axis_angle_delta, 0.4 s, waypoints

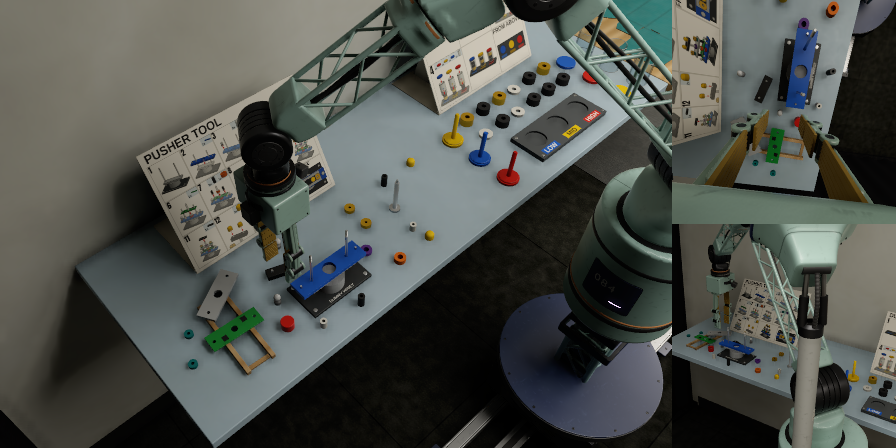R 757 -446 155, -1 0 -100, 0 100 0, 61. Base. Camera 1187 209 1197, -42 -48 -77, -75 66 0

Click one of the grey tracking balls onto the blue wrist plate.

position: 1.7 -1.1 -5.7; rotation: -0.53 -0.84 -0.06 0.7; gripper: 3.8
base: 0.0 0.0 0.0
